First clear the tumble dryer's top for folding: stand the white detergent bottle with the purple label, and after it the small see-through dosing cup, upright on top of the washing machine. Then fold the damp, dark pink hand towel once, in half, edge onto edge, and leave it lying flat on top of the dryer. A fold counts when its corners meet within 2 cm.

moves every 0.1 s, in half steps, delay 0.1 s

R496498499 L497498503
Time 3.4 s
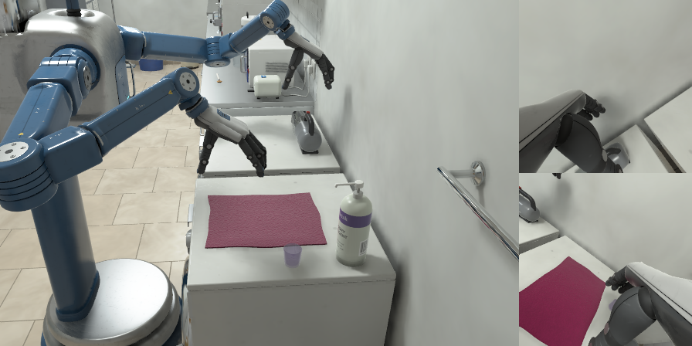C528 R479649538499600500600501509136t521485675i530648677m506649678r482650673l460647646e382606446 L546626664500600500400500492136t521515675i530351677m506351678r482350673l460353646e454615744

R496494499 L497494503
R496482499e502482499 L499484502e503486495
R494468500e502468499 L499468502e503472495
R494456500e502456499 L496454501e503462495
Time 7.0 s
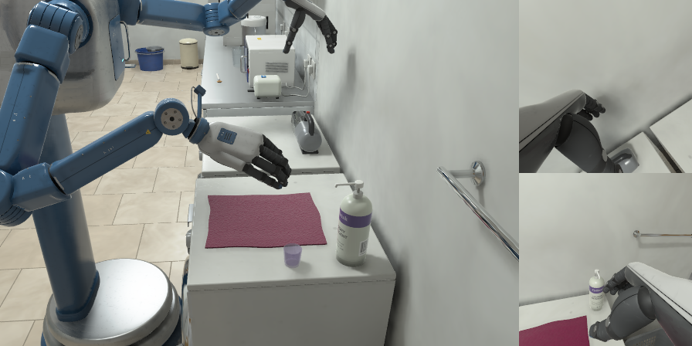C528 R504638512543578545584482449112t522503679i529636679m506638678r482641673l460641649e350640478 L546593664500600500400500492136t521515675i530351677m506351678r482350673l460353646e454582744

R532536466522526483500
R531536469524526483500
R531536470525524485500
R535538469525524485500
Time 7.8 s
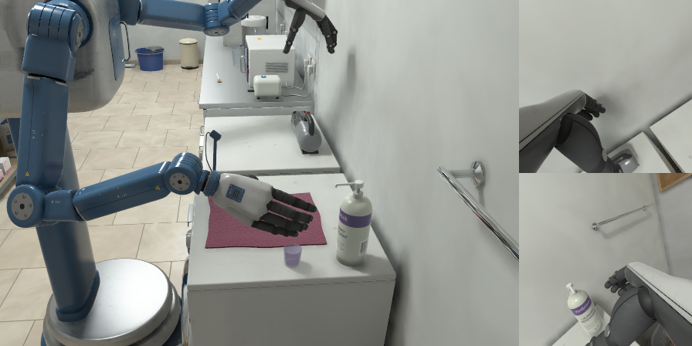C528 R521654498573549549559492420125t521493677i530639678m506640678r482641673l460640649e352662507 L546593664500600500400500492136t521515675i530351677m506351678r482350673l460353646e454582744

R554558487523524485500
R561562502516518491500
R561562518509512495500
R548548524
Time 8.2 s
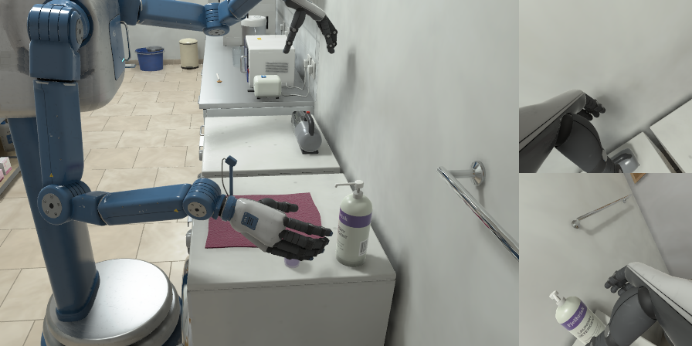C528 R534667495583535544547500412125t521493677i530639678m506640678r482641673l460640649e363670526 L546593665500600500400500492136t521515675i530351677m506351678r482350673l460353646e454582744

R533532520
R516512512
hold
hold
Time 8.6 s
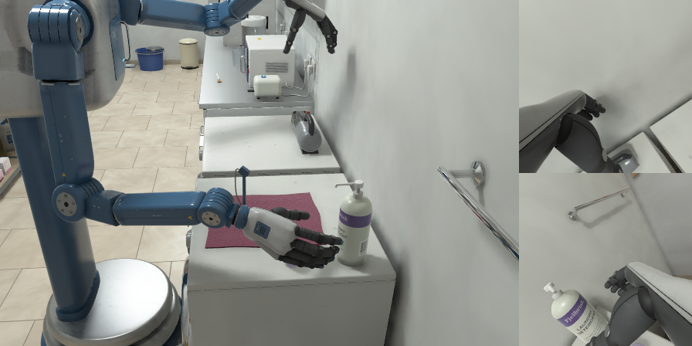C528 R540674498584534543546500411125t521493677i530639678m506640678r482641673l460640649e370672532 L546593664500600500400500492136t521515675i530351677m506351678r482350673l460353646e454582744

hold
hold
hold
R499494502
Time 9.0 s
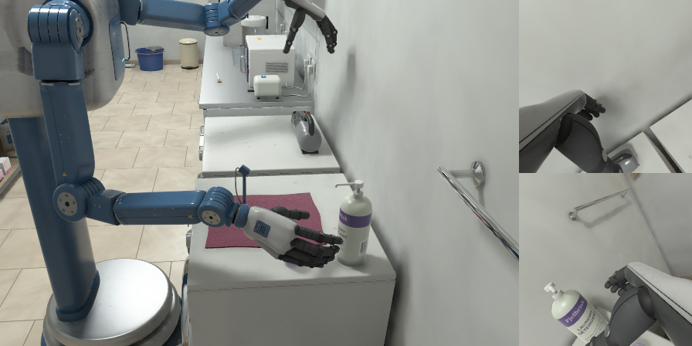C528 R540673498584534543545500411125t521493677i530639678m506640678r482641673l460640649e370672533 L546593665500600500400500492136t521515675i530351677m506351678r482350673l460353646e454582744

Re504498493
hold
R496496501
hold
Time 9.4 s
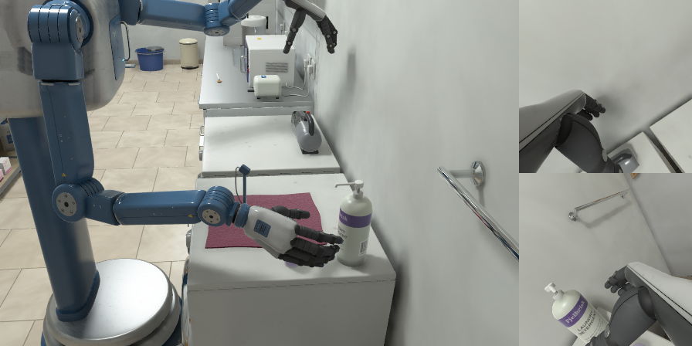C528 R540673498584534543545500411125t521493677i530639678m506640678r482641673l460640649e370672532 L546593664500600500400500492136t521515675i530351677m506351678r482350673l460353646e454582744

hold
R517506510t500503500i500496500m500497500r500496500l500495503
R538516518t500504500i500494500m500496500r500495500
R555520526t500504500i500494500m500496500r500495500
R560520529t500504500m500496500r500495500l501500500
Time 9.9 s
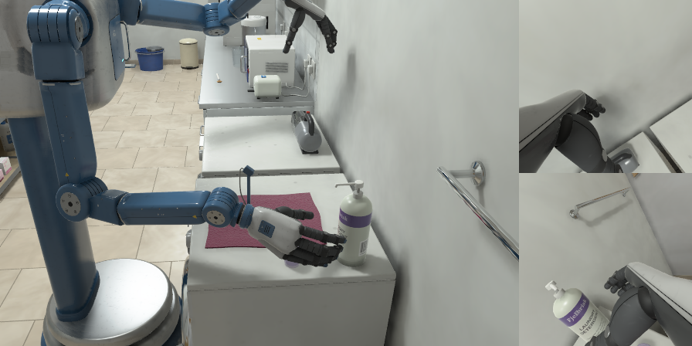C528 R546676500584534543546500411118t521496677i530634678m506637678r482637673l460636652e377672534 L546593665500600500400500492136t521515675i530351677m506351678r482350673l460353646e454582744

R561512531t500504500m500496500r500497500l501499500
R556506530t500508501i500494501m500498500
R552502531t500499500i500499500l499500500
R552500531t500502500i500498500m500499500l499500500
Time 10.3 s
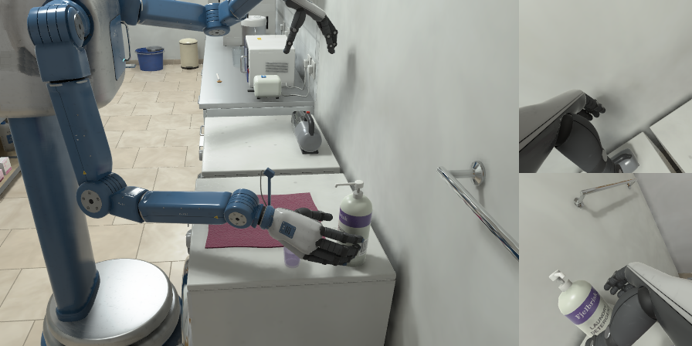C528 R558679505584534543546500411110t521501677i530631678m506633678r482633673l461634652e386671538 L546593664500600500400500492136t521515675i530351677m506351678r482350673l460353646e454582744

R552498531t500510500i500496500m500496499
R552500531t500498500i500501500m500500499
R545502527t500496499i500503500m500501500l501499501
R535500519m500502500
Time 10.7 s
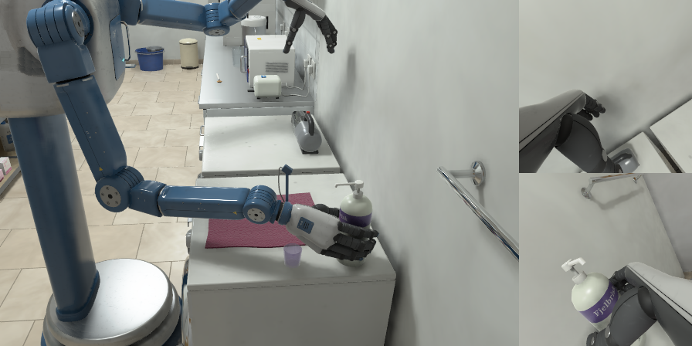C528 R570680512584534543546500411100t521507677i530628678m506631677r482633673l460634652e398669544 L546593665500600500400500492136t521515675i530351677m506351678r482350673l460353646e454582744

R515498510l501500500
Rl500501500
R496496501
hold
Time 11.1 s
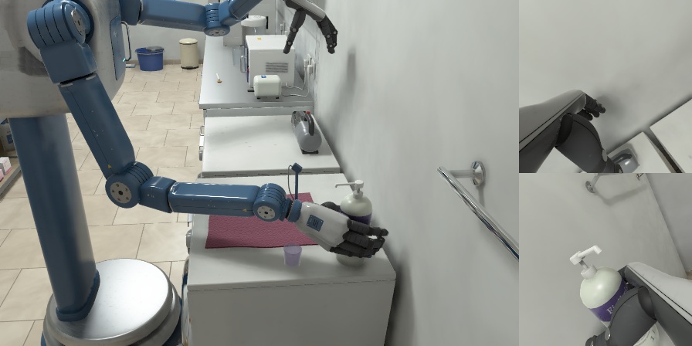C528 R575680514584534543546500411110t521501676i530632678m506633678r482633673l461634652e403668547 L546593665500600500400500492136t521515675i530351677m506351678r482350673l460353646e454582744

Rt500503500i500499500m500498500r500498500l500499500
Rt500507500i500495500m500494500r500495500l500497501
Rt500510500i500492500m500491500r500491500l500495502
Rt500511500i500490500m500490500r500490500l499495501
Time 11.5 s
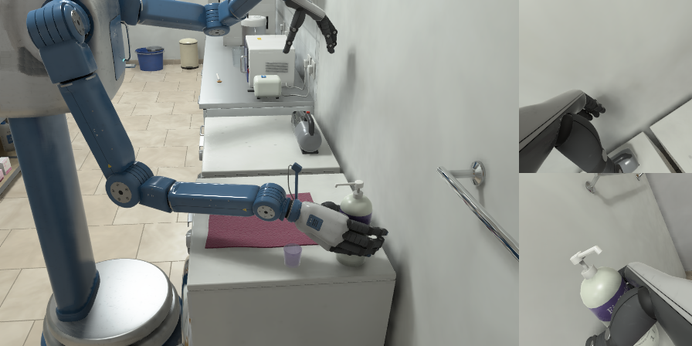C528 R575680515584534543545500411106t521503676i530630678m506630677r482631673l462629654e403668548 L546593665500600500400500492136t521515675i530351677m506351678r482350673l460353646e454582744

Rt500511500i500490500m500489500r500489500l499493500
Rt500511500i500489500m500489500r500489500l500491500
Rt500511500i500489500m500489500r500489500l500490500
Rt500510500i500489500m500489500r500489500l500490500
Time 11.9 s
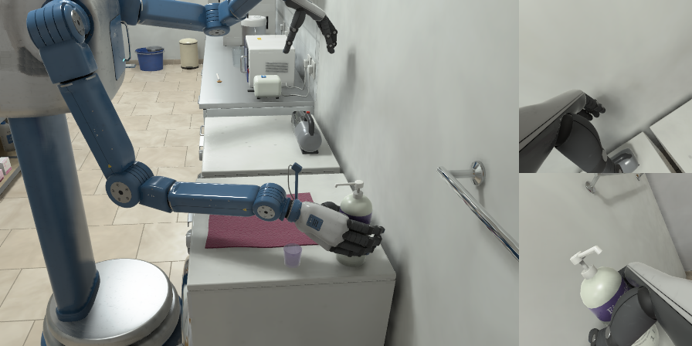C528 R575680515584534543545500411078t522517676i530617678m506617678r482618673l461620655e403668548 L546593665500600500400500492136t521515675i530351677m506351678r482350673l460353646e454582744

Rt500509500i500489500m500489500r500489500l500501500
Rt500497500i500489500m500489500r500489500l500504500
R496496501500500500500i500489500m500489500r500499500
Ri500498500m500489500r500501500
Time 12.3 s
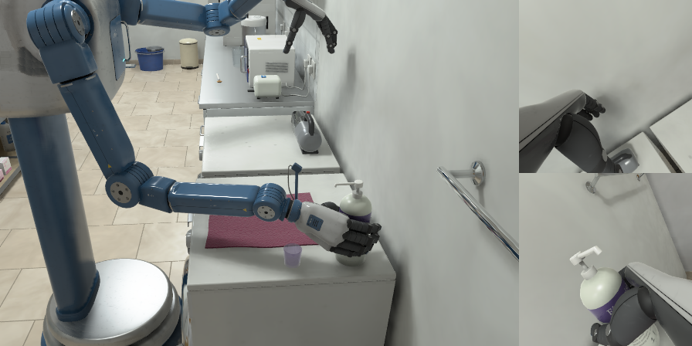C528 R575680514584534543545500411056t522523676i530601678m506601678r482605673l461618655e403668547 L546593665500600500400500492136t521515675i530351677m506351678r482350673l460353646e454582744

Ri500503500m500489500
Rt500507500i500496499m500501500r500499500
Rt501520498i500488498m500501499r500497499
Rt502531494i499482496m500498497r500496499l500499500
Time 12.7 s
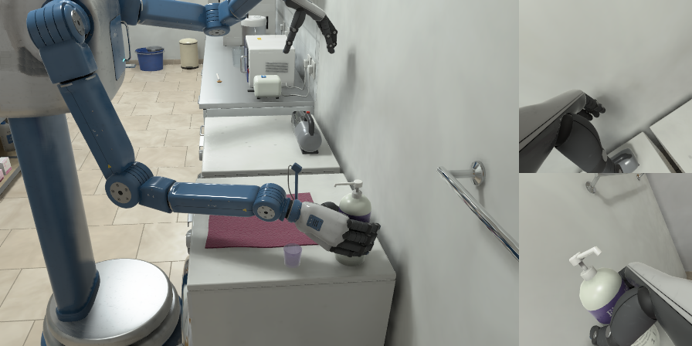C528 R575680514584534543546500411054t521521676i530600678m506593678r482607673l461619655e403668547 L546593665500600500400500492136t521515675i530351677m506351678r482350673l460353646e454582744

Rt502531494i499484496m500493497r500495499
Rt502527495m500493497r500495499
R498494501t502524496m500493497r500494499l500499500
R495476505
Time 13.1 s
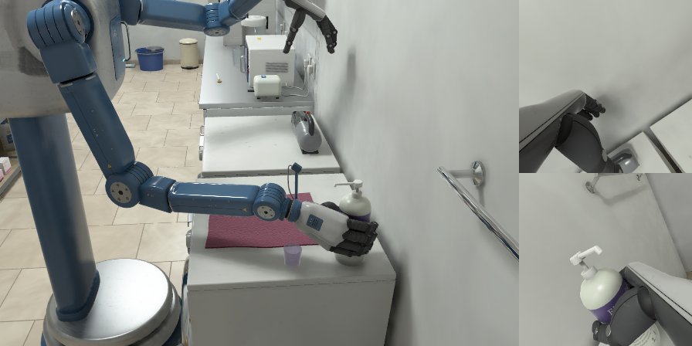C528 R575680515584534543545500411043t522530675i529594677m506594677r482605672l461618655e403668548 L546593665500600500400500492136t521515675i530351677m506351678r482350673l460353646e454582744

R493456510l500499500
R493440512
R494440514
R494460510
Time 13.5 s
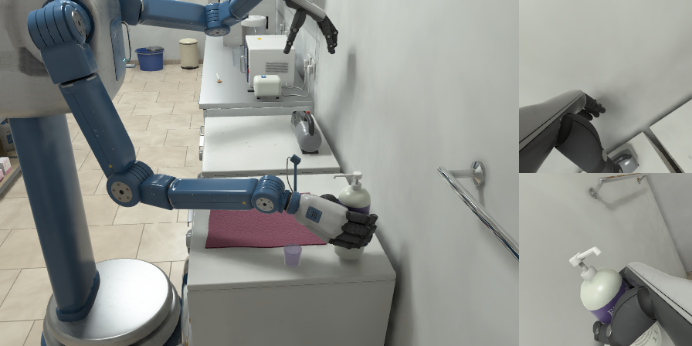C528 R574672517584533543545500411042t520530675i529594677m506593676r482605672l461617655e403669551 L546593664500600500400500492136t521515675i530351677m506351678r482350673l460353646e454582744

R497480503
hold
hold
hold
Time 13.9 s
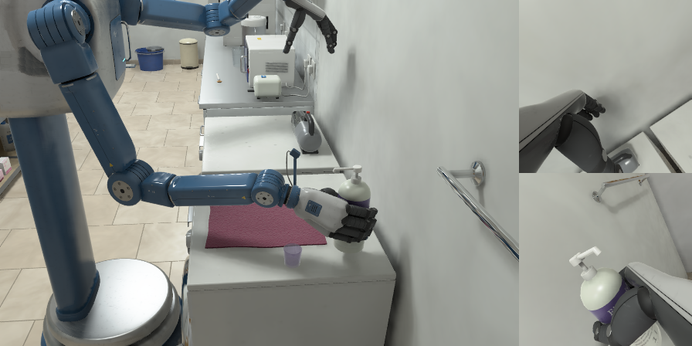C528 R574670517584533543545500411042t520530675i529594677m506593676r482605672l461617655e403669551 L546593665500600500400500492136t521515675i530351677m506351678r482350673l460353646e454582744

hold
R494490502
R492490502497500505500t505524496m500494498l500499500
hold
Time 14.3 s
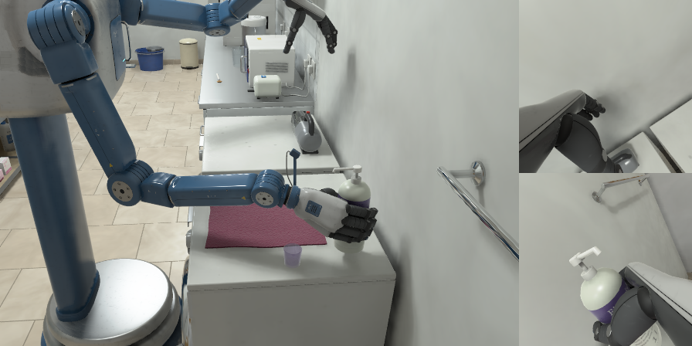C528 R574670517584533543546500411042t520530675i529594677m506593676r482605672l461617655e403669551 L546593664500600500400500492136t521515675i530351677m506351678r482350673l460353646e454582744

hold
hold
R488490524
R479488550499498502500
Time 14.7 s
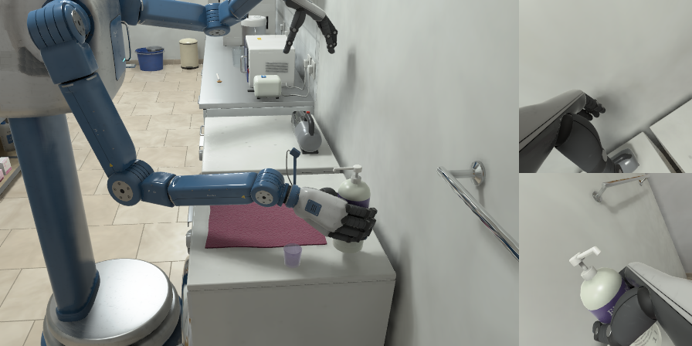C528 R573670517584534543546500411042t520530675i529594677m506593677r482604672l461616655e403669552 L546593664500600500400500492136t521515675i530351677m506351678r482350673l460353646e454582744

R468488578e474510541
R460486594t506525495r500494499l499499500e459512526
R456484604498498501500e455512517
R457484606498496501500e457512508
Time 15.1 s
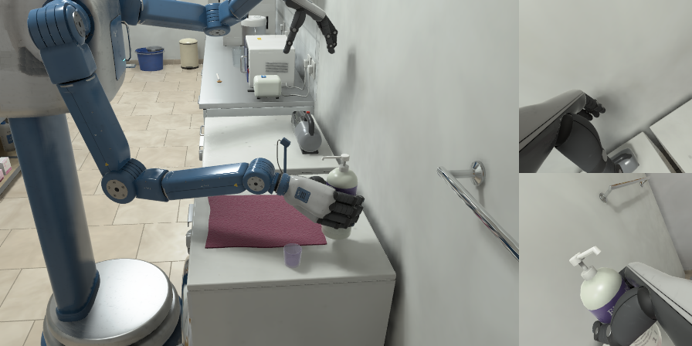C528 R566669534583535543546500411042t521530675i529594677m506593676r482604672l461616655e396671559 L546593665500600500400500492136t521515675i530351677m506351678r482350673l460353646e454582744

R457486606501494502500e459510501
R457488606t504524496l500498500e462508496
R459488607499494502500e466506489
R459488607e472504483
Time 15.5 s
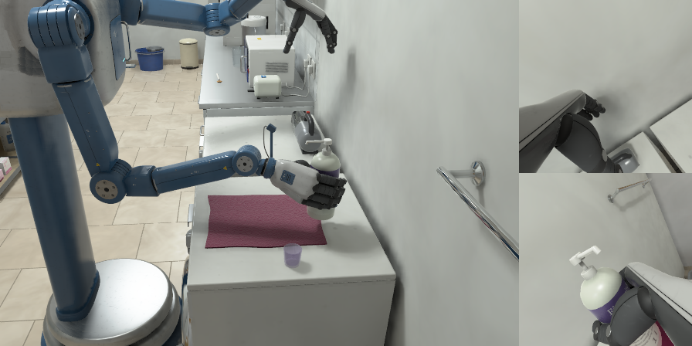C528 R556667560583535544547500412042t521530675i529594676m506593676r482604672l460615655e382674563 L546593665500600500400500492136t521515675i530351677m506351678r482350673l460353646e454582744

R459488607e477504477
R459490607501494502500e484502473
R461492606e492502471
R464492608499494502500e503500466
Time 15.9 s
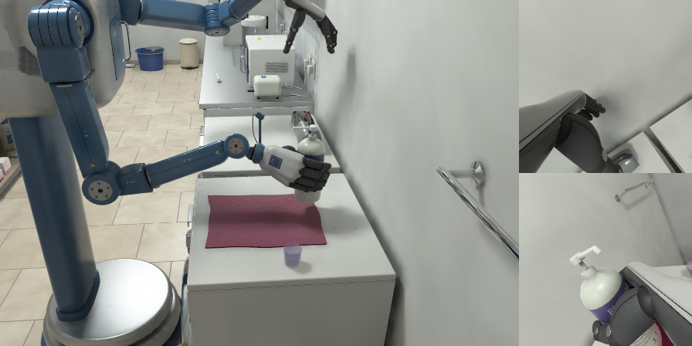C528 R548666582582534546549500413042t521530675i529594676m506593676r482604672l460615655e376675561 L546593665500600500400500492136t521515675i530351677m506351678r482350673l460353646e454582744

R464492608499494502500e514498461
R466494607e524496460
R468496609499494502500e537494461
R470498608499494502500e549492461
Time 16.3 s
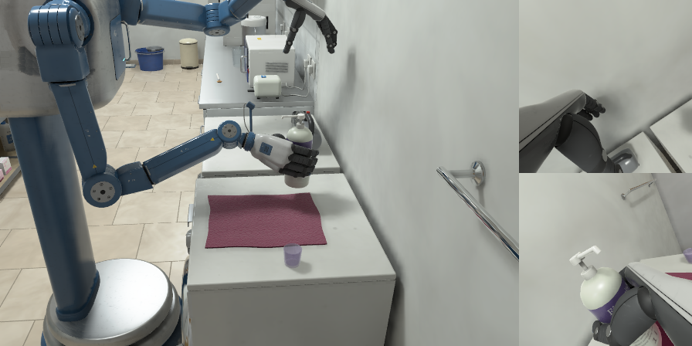C528 R541665606581534547550500414042t521530675i529594676m506593676r482604672l460615655e379675556 L546593665500600500400500492136t521515675i530351677m506351678r482350673l460353646e454582744

R472498608499494502500e561488464
R472498608499494502500e571486472
R474498607499494502500e564488499
R476502608e539494537
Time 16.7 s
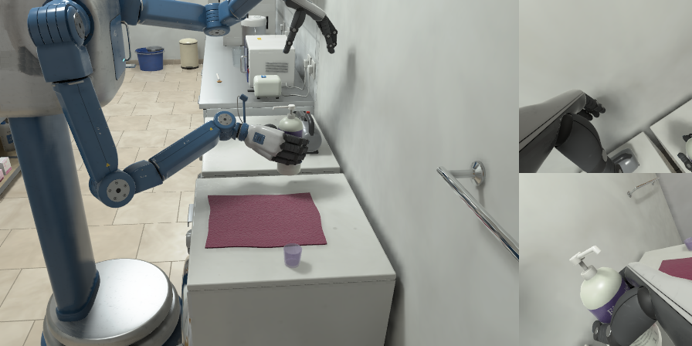C528 R536666629581534549552499414042t521530675i529594676m506593676r482603672l460615655e390673553 L546593665500600500400500492136t521515675i530351677m506351678r482350673l460353646e454582744

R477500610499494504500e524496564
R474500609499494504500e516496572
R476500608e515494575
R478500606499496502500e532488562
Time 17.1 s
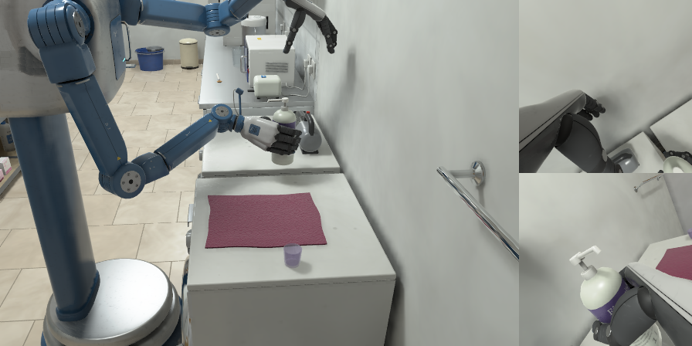C528 R532668651579534551554500416042t521530675i529594676m506593676r482603672l460615655e392672564 L546593665500600500400500492136t521515675i530351677m506351678r482350673l460353646e454582744

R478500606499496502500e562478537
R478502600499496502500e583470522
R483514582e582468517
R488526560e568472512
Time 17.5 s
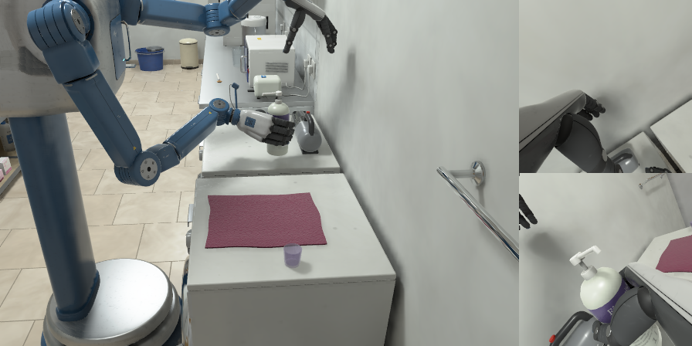C528 R528670674579533552555499417042t521530675i529594676m506592676r482603672l460615655e402669574 L546593665500600500400500492136t521515675i530351677m506351678r482350673l460353646e454582744

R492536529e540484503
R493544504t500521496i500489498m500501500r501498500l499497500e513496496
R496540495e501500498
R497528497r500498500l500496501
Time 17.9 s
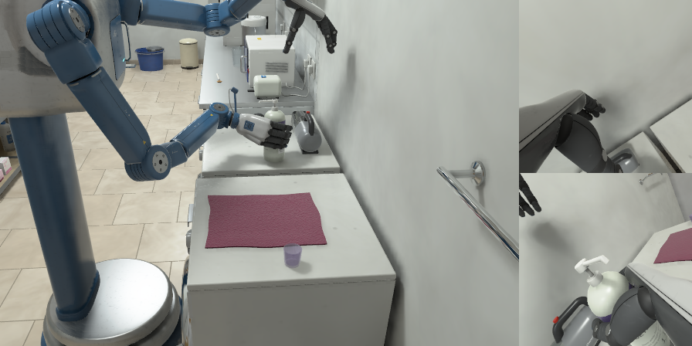C528 R527677680578534552555500417036t524533674i529592676m506588675r482599672l460616655e410665576 L546593665500600500400500492136t521515675i530351677m506351678r482350673l460353646e454582744

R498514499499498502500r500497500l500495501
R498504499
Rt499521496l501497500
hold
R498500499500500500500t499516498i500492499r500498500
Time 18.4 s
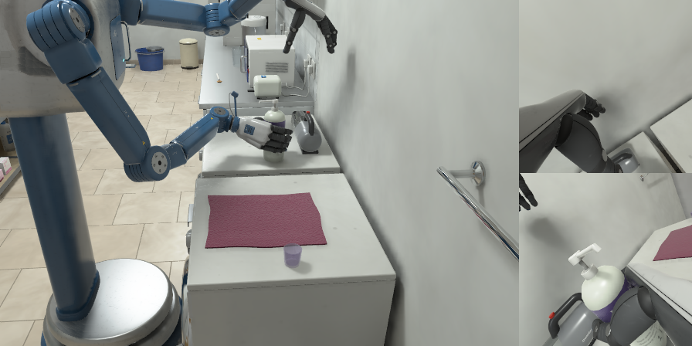C528 R527680680578534553557500418037t523532674i529592676m506589675r483597672l460614655e410666575 L546593665500600500400500492136t521515675i530351677m506351678r482350673l460353646e454582744

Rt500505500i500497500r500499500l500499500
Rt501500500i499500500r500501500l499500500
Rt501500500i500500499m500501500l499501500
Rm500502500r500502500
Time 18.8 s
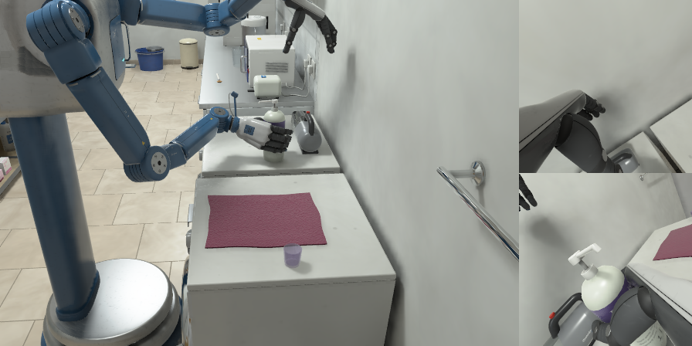C528 R526680680578534553557500418041t523529675i529595677m506589675r483597672l460615655e410666575 L546593665500600500400500492136t521515675i530351677m506351678r482350673l460353646e454582744

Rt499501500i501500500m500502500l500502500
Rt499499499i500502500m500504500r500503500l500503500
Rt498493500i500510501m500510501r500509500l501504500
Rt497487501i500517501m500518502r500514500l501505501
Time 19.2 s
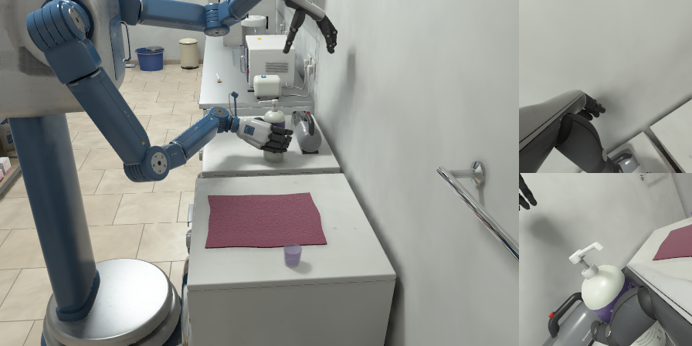C528 R526681680577534553557500418049t523527674i530599676m506595675r483602672l460619655e410666575 L546593665500600500400500492136t521515675i530351677m506351678r482350673l460353646e454582744

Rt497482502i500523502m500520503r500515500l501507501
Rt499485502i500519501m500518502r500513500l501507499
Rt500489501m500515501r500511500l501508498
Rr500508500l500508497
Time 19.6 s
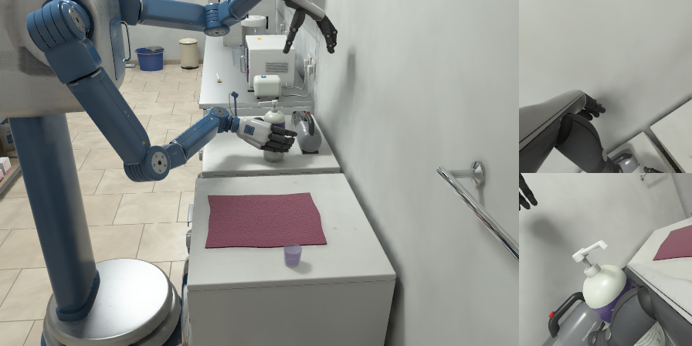C528 R527681680577534553557500418090t521509677i530622678m506617678r483619673l461626655e410666575 L546593665500600500400500492136t521515675i530351677m506351678r482350673l460353646e454582744

Rt500499500
Rt500501500m500502500
Rt500503500l499502499
Rl499502499
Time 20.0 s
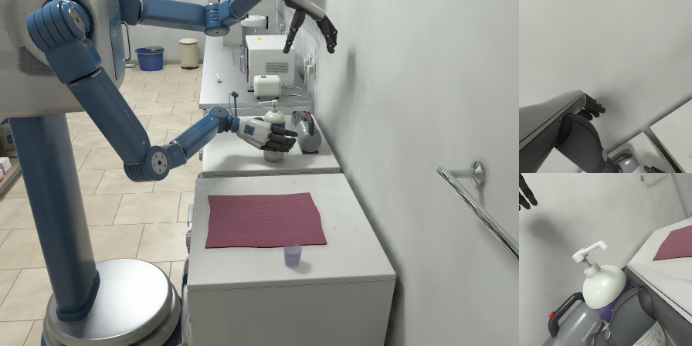C528 R527681680577534553557500417096t521506677i530624678m506624678r482625673l462629654e410666575 L546593665500600500400500492136t521515675i530351677m506351678r482350673l460353646e454582744

Rt500502500l499502499
Rl499503499
Rl499503499
Rl498504499
R499498496l499503499
R501498496l499502500
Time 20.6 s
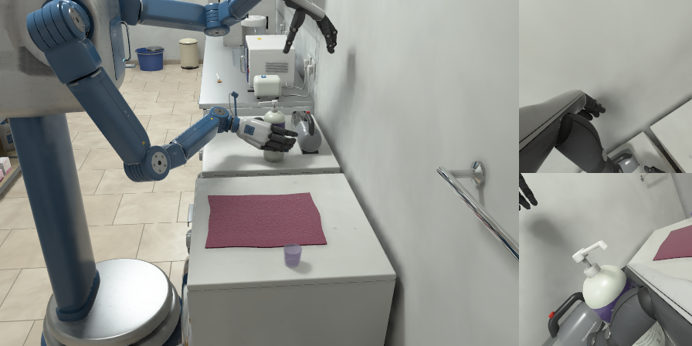C528 R527681680577534553557500417095t521508677i530624678m506624678r482625673l461628655e410666575 L546593665500600500400500492136t521515675i530351677m506351678r482350673l460353646e454582744

Rl500499500
R499498496t500501500
hold
Rl499503499
